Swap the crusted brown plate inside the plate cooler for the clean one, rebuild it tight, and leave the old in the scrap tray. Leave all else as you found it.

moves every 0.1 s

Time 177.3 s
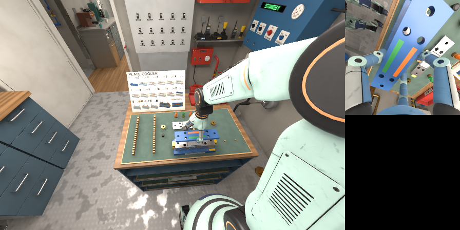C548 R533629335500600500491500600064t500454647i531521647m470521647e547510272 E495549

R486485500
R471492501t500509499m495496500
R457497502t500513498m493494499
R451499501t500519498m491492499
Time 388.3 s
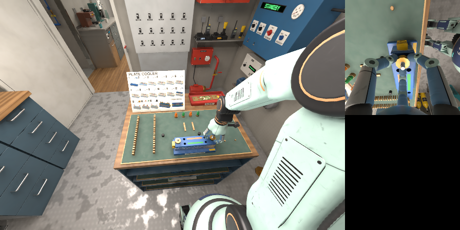C548 R557641334500600499444499417025t500480647i519510647m483511647e554512279 E495549

R500500500500556500500t500512494i482491490m515490491
R500500500500558500500t500514493i480490489m517489490
R500499500500559500500t500515493i478489488m519488489
R500499500500558500500t500516492i478489487m520488488
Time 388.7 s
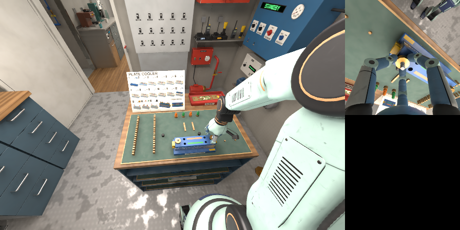C548 R557641334500600499400500490025t500479646i518510647m482510647e554512279 E495549

R499499500500558500500
R499499500500559500500
R500499500500558500500
R500499500500558500500
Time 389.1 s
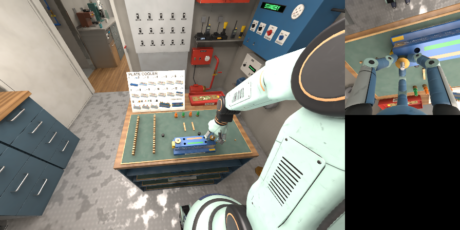C548 R557641334500600499429500570025t500479646i518510647m482510646e554512279 E495549

R500499501500558500500
R500499501500559500500
R500499500500558500500
R500499500500558500500
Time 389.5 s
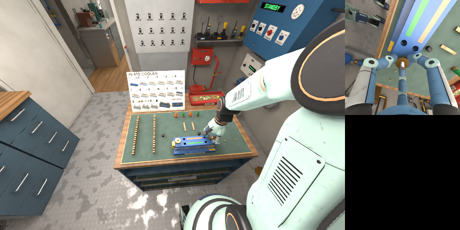C548 R557641334500600499509501600025t500479646i518510646m482510646e554512279 E495549

R500499500500558500500
R500499500500558500500
R500500500500558500500
R500499500500558500500
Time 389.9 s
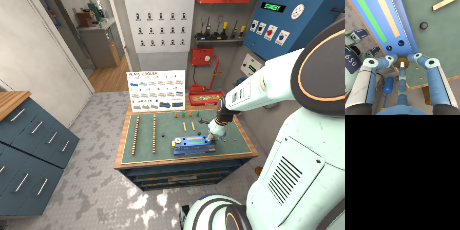C548 R557641334500600499583501556025t500479646i518510646m482510646e554512280 E495549

R500499500500559499500
R500500500500558499500
R500499500501558500500
R500499500501559500500
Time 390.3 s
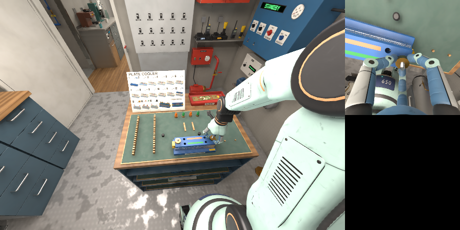C548 R557641334500600499599500483025t500479646i518510646m482510646e554512279 E495549

R500500500500558500500
R500499500500558500500
R500499500500558500500
R500500500500554500500i479489489m521489488
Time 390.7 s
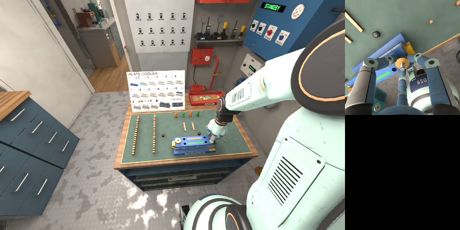C548 R557641334500600499550500414025t500479646i518510646m482510646e554512279 E495549

R500499500500535500500
hold
Rt500514494i482490490m518491490
Rt500511495i484492492m515492492
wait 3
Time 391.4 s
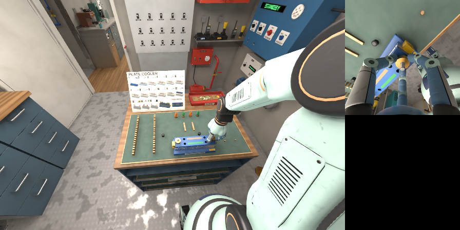C548 R557641334500600499522499402025t500479646i518510647m482511647e554512279 E495549

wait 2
Rt500506498i492496497m508496497
R500499500500499500500t500501500i499500500m501500500
R500499500500497500500t500498500i502501500m498501500
R500499500500491500500t500496500i503502500m497502500
R500499500500472500500t500492499i507504499m493504499
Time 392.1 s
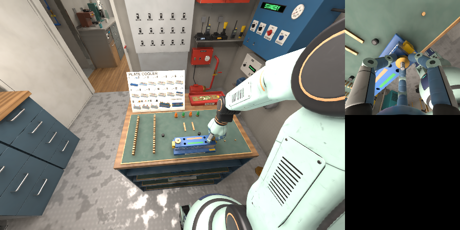C548 R557641334500600499526499403030t500477647i520511647m480511647e554512279 E495549

R500500500500453500500t500493500
R500500500500444500500t500496500i504502500m496502500
R500500500500442500500
R500500500500443500500
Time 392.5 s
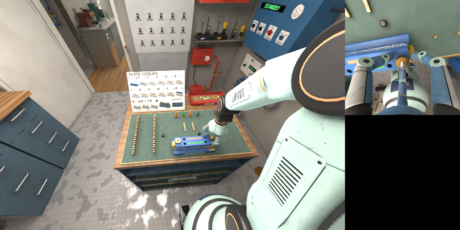C548 R557641334500600499588500452043t500470646i526515647m474515647e554512279 E495549

R500500500500443500500
R500500500500442500500
R500500500500442500500
R500500500500443500500
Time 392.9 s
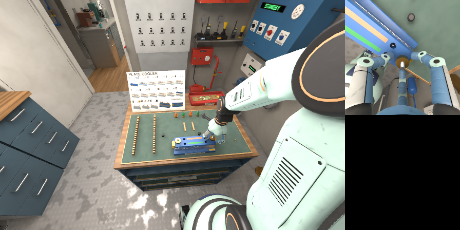C548 R557641334500600500594500535043t500470647i526515647m474515647e554512279 E495549

R500500500499442500500
R500500500499442500500
R500500500500443501500
R500500500500443501500
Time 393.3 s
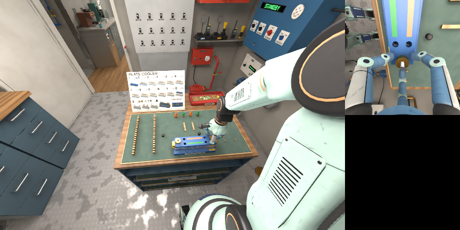C548 R557641334500600499533501594043t500470647i526515647m474515647e554512279 E495549

R500500500500442500500
R500500500500442500500
R500500500500443500500
R500500500500443500500
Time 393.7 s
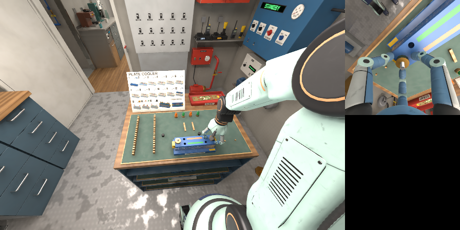C548 R557641334499600499449500586043t500470647i526515647m474515647e554512279 E495549

R500500500500442500500
R500500500500442500500
R500500500500442500500
R500500500500443500500
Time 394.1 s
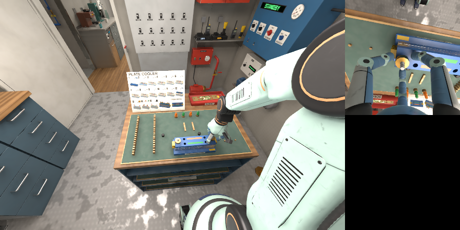C548 R557641334499600499401499516043t500470647i526515647m474515647e554512279 E495549

R500500500500443500500
R500500500500443500500
R500500500500443500500
R500500500500442500500
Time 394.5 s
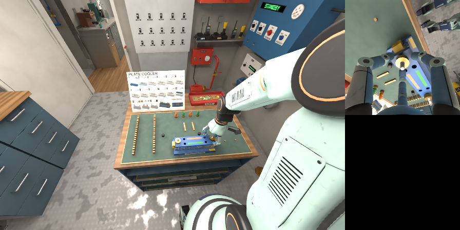C548 R557641334500600499424499435043t500470647i526515647m474515647e554512279 E495549

R500500500500446500500
R500500500500466500500
hold
R500500500501498500500
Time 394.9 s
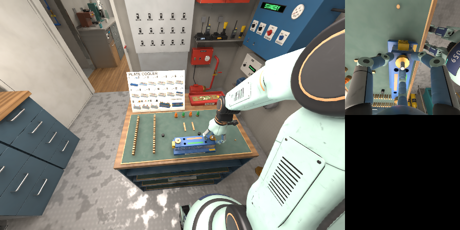C548 R557641334500600499466499406043t500470647i526515647m474515647e554512279 E495549

hold
hold
Rt500505500i495497500m505497500
hold
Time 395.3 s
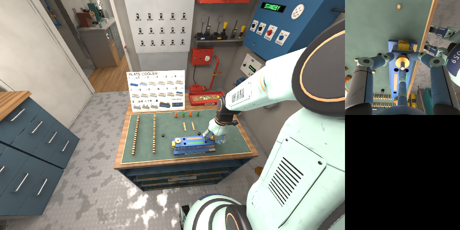C548 R557641334500600500466500406041t500471647i525514647m475514647e554512279 E495549

Rt500505500i495497500m505497500
Rt500505500i494497500m505497500
Rt500505500i495497500m505497500
Rt500505500i494497500m505497500
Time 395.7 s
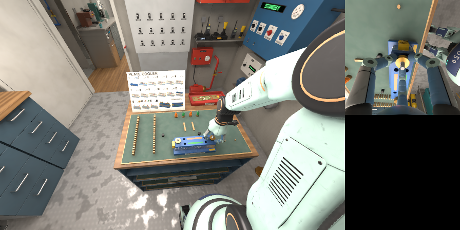C548 R557641334500600500466500406029t500477647i520511647m480511647e554512279 E495549

Rt500503498i494497497m505497497
Rt500509496i486493493m513493493
Rt500515492i480489487m520489488
Rt500516492i479488487m520488488
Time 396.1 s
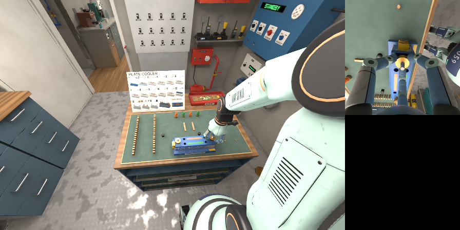C548 R557641334500600500466499406025t500479646i518510647m482510646e554512279 E495549

R500499500500504500500t500515493
R500499500500525500500i480489488
R500499501500547500500
R500499501500556500500
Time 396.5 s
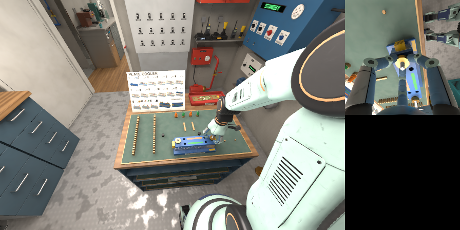C548 R557641334500600499435499424025t500479646i518510646m482510646e554512279 E495549

R500499500500558500500
R500499500500558500500
R500499501500558500500
R500499500500558500500
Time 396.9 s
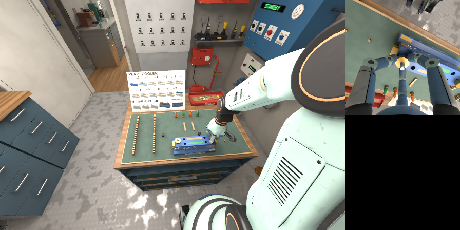C548 R557641334500600499401500512025t500479646i518510646m482510646e554512279 E495549

R500499500500558500500
R500499500500559500500
R500499500500559500500
R500499500500559500500
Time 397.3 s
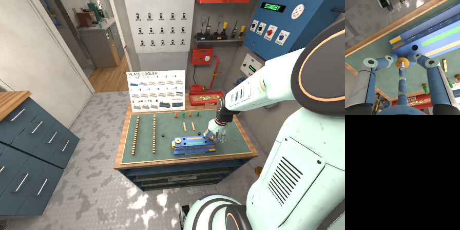C548 R557641334500600499437501578025t500479646i518510646m482510646e554512279 E495549

R500499500500558500500
R500499500500558500500
R500499500500558500500
R500500500501559500500
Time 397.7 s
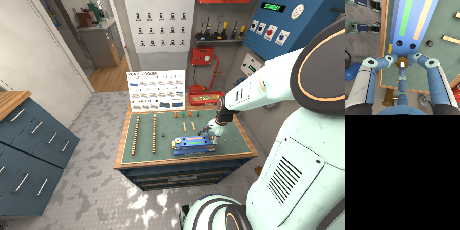C548 R557641334500600499530501595025t500479646i518510646m482510646e554512279 E495549

R500500500501559500500
R500499500500558500500
R500499500500558500500
R500500500500558500500
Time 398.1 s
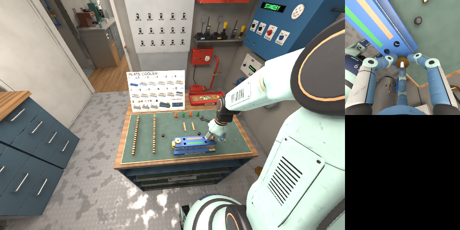C548 R557641334500600499593500537025t500479646i518510646m482510646e554512279 E495549

R500500500500558500500
R500499500500559500500
R500499500500559500500
R499500500500558500500
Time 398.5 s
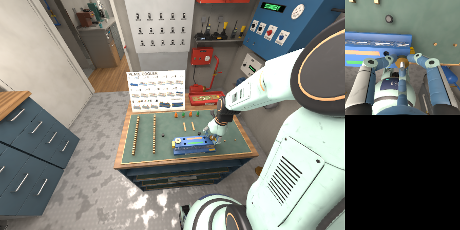C548 R557641334499600499588500452025t500479646i518510646m482510646e554512280 E495549

R499500500500558499500
R500499500500559499500
R500499500500554500500
R500500500501534500500
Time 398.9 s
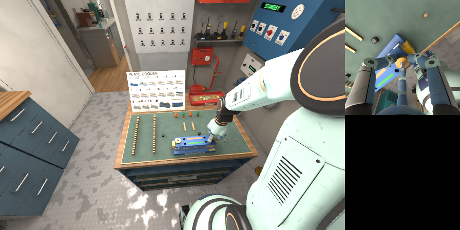C548 R557641334500600499526499403025t500479646i518510646m482510646e554512280 E495549

hold
R499499500500502500500
hold
hold
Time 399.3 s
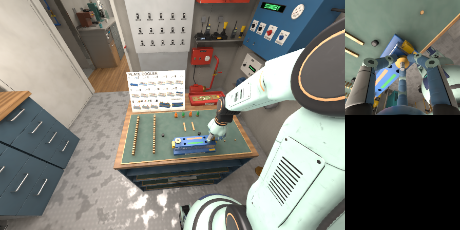C548 R557641334500600499521500402025t500479646i518510646m482510646e554512279 E495549

R500499500500499500500t500511495i484491492m515491492
R500499500500498500500t500504499i494497498m505497498
R500500500500496500500t500499500i501501500m499501500
R500500500500491500500t500497500i503501500m498502500
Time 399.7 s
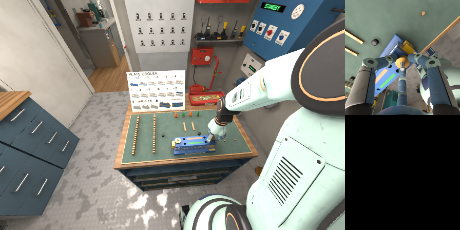C548 R557641334500600500524500403027t500478646i519511647m481511647e554512279 E495549

R500500500500472500500t500495500i504502500m496502500
R500500500500453500500t500492500i507504500m493504500
R500500500500444500500t500495500i505503500m495503500
R500500500500443500500
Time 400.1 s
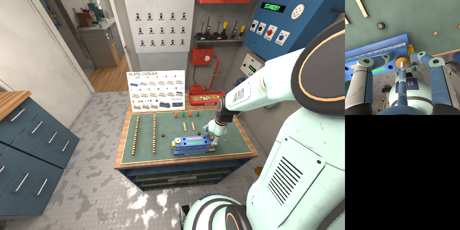C548 R557641334500600499582500443042t500470646i525514647m475514647e554512279 E495549

R500500500500443500500
R500500500500443500500
R500500500500442500500
R500500500500442500500
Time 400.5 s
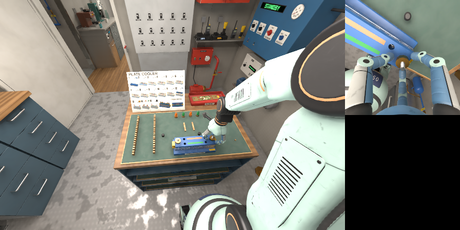C548 R557641334500600500597500525043t500471646i526515647m475515646e554512279 E495549

R500500500500442500500
R500500500500442500500
R500500500500442500500
R500500500500443500500
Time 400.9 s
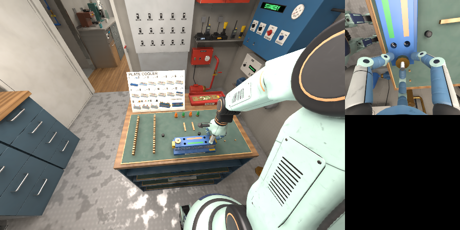C548 R557641334500600500543500590043t500471646i526515647m475515646e554512279 E495549

R500500500500443500500
R500500500499442500500
R500500500499442500500
R500500501500442500500
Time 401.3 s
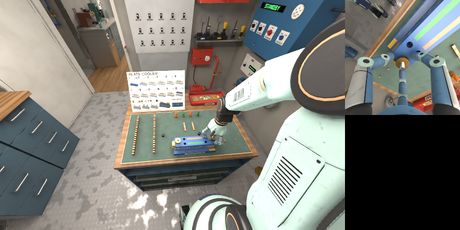C548 R557641334499600499459501591043t500471646i526515647m475515646e554512279 E495549

R500500500500443500500
R500500500500442500500
R500500500500443500500
R500500500500443500500
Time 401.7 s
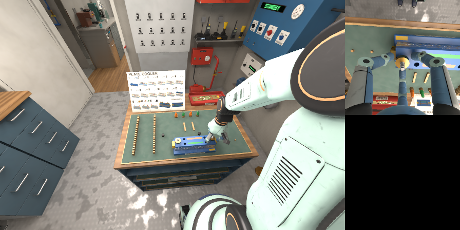C548 R557641334500600499404500527043t500471646i526515647m475515647e554512279 E495549

R500500500500442500500
R500500500500442500500
R500499500500443500500
R500499500500442500500
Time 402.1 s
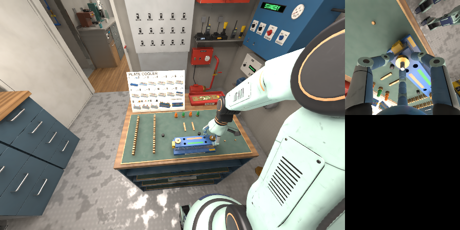C548 R557641334500600499417499444043t500471646i526515647m475515646e554512279 E495549

R500500500500442500500
R500500500500447500500
R500500500500467500500
R500500500500488500500
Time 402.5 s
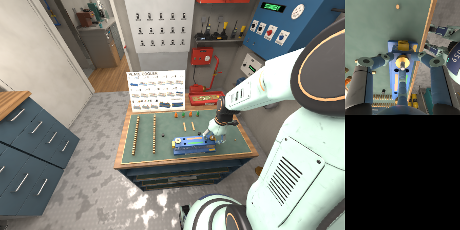C548 R557641334500600499465499406043t500471646i526515647m475515646e554512279 E495549

hold
hold
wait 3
R499501500
hold
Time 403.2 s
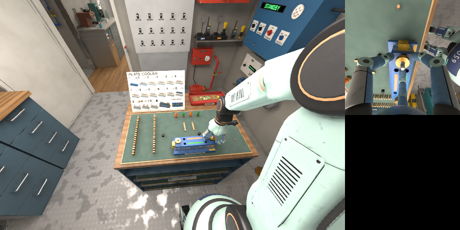C548 R557641334500600499466499406043t500471646i526515647m475515646e554512280 E495549

hold
hold
Rt500504500i495497500m504497500
hold
Rt500504500i495497500m504498500
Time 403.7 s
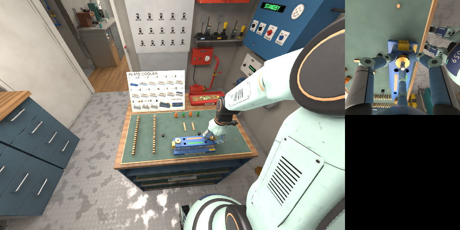C548 R557641334500600499466499406035t500474646i522512647m478513647e554512280 E495549

Rt500504500i495497499m504498500
Rt500504500i495497499m504498500
Rt500504500i499500500m504498500
Rt500499500m504497500
Rt500505498i492496497m507496497
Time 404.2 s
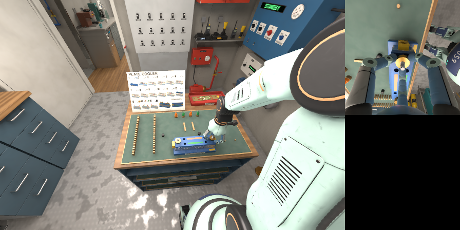C548 R557641334500600499466499406029t500477646i520512647m482511647e554512280 E495549

Rt500516492i478487487m520488488
Rt500523489i471483481m527484482
R501500501500513500500
R500499501500537500500t500520490m525485483
